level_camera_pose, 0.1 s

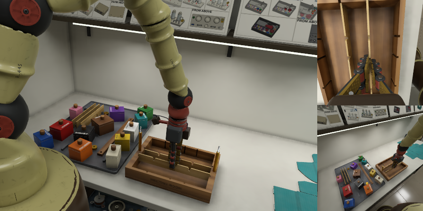R 92 619 755, 0 100 0, -34 0 -94, 3. Base. Camera 1545, 3 45 89, 100 -6 0
R523655439500600500466500406003 B500500500

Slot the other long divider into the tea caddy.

R523656439500600501466501406000
